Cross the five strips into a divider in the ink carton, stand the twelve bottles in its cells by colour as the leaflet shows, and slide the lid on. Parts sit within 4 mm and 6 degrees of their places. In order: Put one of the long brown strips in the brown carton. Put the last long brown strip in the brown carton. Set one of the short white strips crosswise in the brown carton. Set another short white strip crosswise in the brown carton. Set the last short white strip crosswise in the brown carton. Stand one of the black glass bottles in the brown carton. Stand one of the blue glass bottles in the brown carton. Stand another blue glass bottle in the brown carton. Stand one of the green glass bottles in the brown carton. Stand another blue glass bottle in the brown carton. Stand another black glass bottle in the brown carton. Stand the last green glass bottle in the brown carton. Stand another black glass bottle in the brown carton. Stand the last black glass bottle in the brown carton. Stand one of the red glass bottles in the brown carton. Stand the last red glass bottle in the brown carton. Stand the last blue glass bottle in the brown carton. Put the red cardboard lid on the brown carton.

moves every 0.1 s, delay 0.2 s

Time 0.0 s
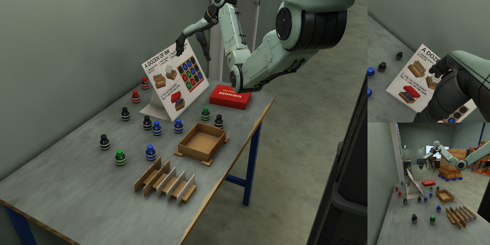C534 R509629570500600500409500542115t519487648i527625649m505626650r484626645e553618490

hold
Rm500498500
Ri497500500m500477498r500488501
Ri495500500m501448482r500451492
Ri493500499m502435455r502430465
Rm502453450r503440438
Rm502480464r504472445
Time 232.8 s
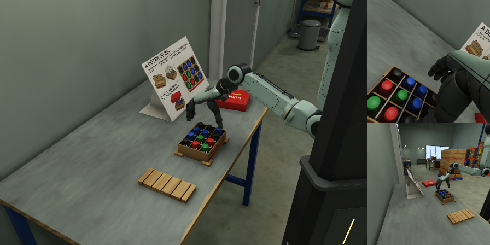C534 R518679516497600498412498548115t520478643i527615650m505616650r484616645e609637448

R502499505t500511503i500492500m500497499r500503499
R506497513500501500500t500495498i500517495m500515496r500516494
R510497523500505500500t500481492i500540487m500531490r500523490
R513500532500511500500t500477489i500540484m500534486r500524488
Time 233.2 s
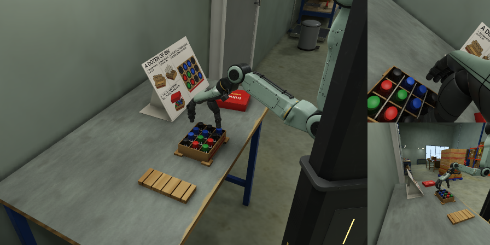C534 R518678517497600498412498548096t520489646i527601651m505608650r484617645e609637448

R515502537501515500500t500484491m500522489
R516502537501517499500i500512493m500512493r500511493
R516503535501518499500t500498498i500505497
R515503535501519499500t500499498
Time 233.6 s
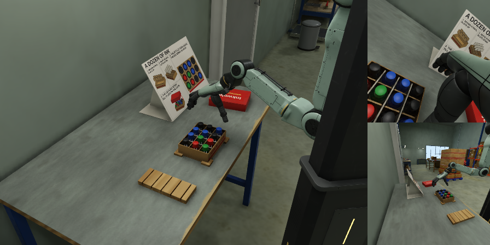C534 R524678530496600498420498561115t520466636i527643636m505644637r484644633e606637451

R515503535501519499500
R514503536501519499500
R514504536501519499500
R515503535501519499500
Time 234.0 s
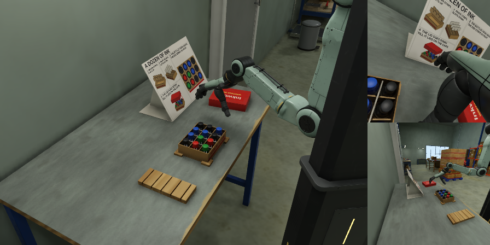C534 R531680546497600499441499580115t520463632i527648633m505648634r484649629e603637455

R515503535501518499500
R515503535501518499500
R515503535501519499500
R515503536501519499500
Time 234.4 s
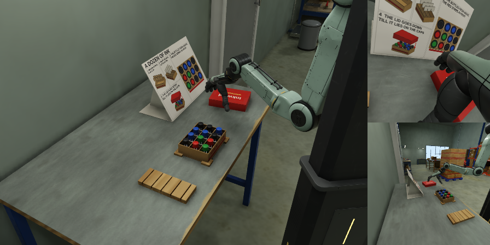C534 R537681562497600500466499594115t520463632i527648633m505648634r484649629e599636463

R514503536500519499500
R515503535500519499500
R515503535501519499500
R515503536501519499500
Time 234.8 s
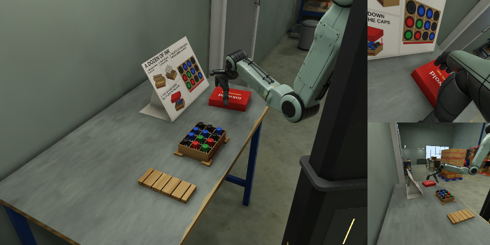C534 R544683578498600500494500600115t520463632i527648633m505649634r484649629e594634473

R515504536501517499500
R515505537500516499500
R513506533500512499500
R510506526501506499500
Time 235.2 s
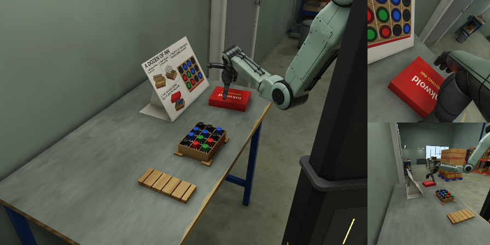C534 R551685593499600500522500597115t520463632i527648633m505649634r484649629e588629486

R507505516501503499500
R503502506
R500500500501500500500
hold
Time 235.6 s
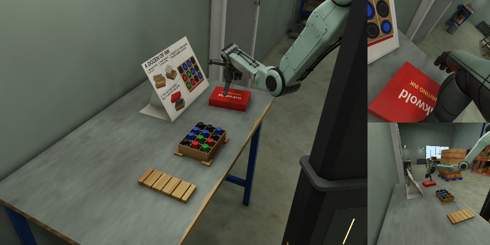C534 R556687605500600499534501594115t520463632i527648633m505649634r484649629e585624497

hold
R500509500
R500517500
R500520500
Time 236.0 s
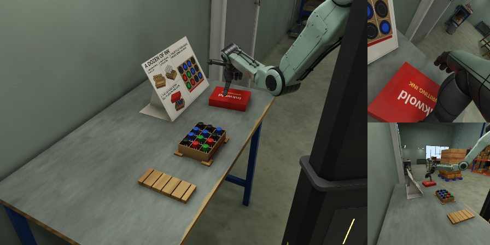C534 R556687605500600500534500594115t520463632i527648633m505649634r484649629e585624497

R500519500
R500518500
R500516500
R501510500
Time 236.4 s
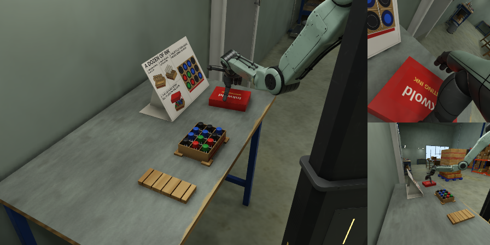C534 R556696605500600500534500594115t520463632i527648633m505649634r484649629e585623498

hold
hold
hold
Rt500503503i500495503m500496503r500496503
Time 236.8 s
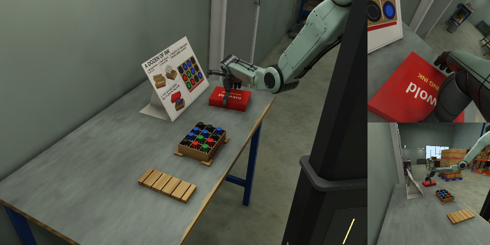C534 R556700605500600500534500594115t520463632i527648633m505649634r484649629e584623499

R499501500t500507505i500492506m500493506r500493506
Rt500510507i500489508m500490508r500490508
R500500500t500510506i500489508m500489508r500489508
Rt500498500i500489508m500489508r500489508
Rt500493495i500499500m500495503
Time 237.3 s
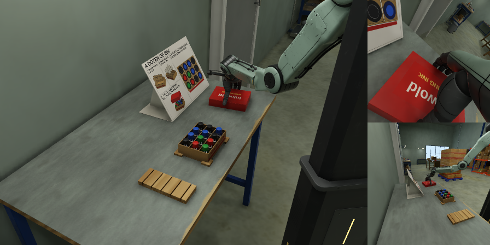C534 R556700605500600500534500594115t520469636i527641639m505642640r484643635e584622499

Rt500502500i500496500m500500498r500498501
Rt500517507i500495500m500498497r500500499
Rt500526511i500484505m500492501r500498501
Rt500522508i500484506r500494502
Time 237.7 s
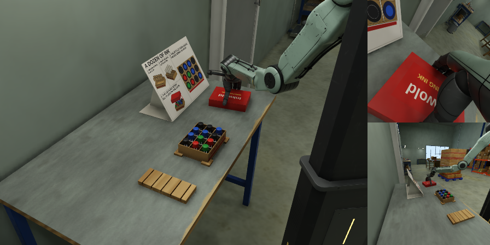C534 R556700605500600500534500594115t520466636i527635642m505634645r484633642e584623499

Rt501521507i500482507m500489504r500493502
Rt500522506r500493502
Rt499521506
Rt497521506r500495502
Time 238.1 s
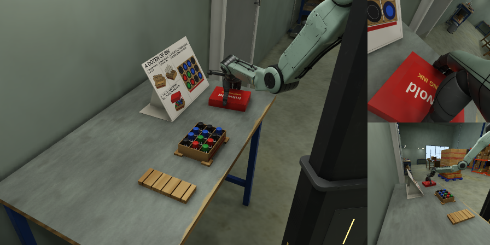C534 R556700605500600500534500594115t521474640i527633644m505633645r484633642e584623499

hold
hold
Rt497520505i500481505r501493502
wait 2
R500496500
R500491500t496519505r500492502
R500488501
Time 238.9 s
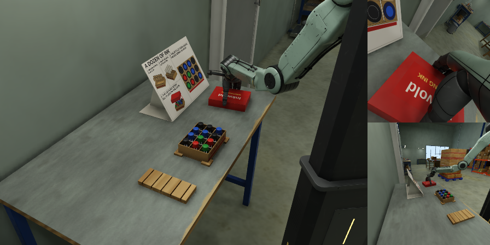C534 R556700605500600501534499594115t521475641i527634644m505633645r484632642e584623499

R500489500
R500493500
Rt496518505
hold
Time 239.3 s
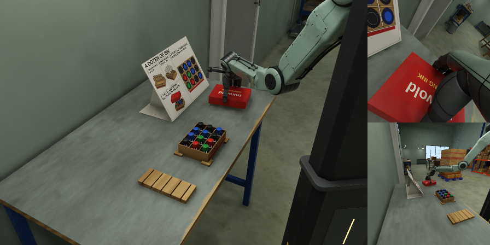C534 R556696605500600501534500594115t521475641i527634644m505633645r484632642e585623498

hold
R500488499500499500500
R499475497500497500500t495518505m501490502r501492502
R496466491500493500500
R494464484500488500500
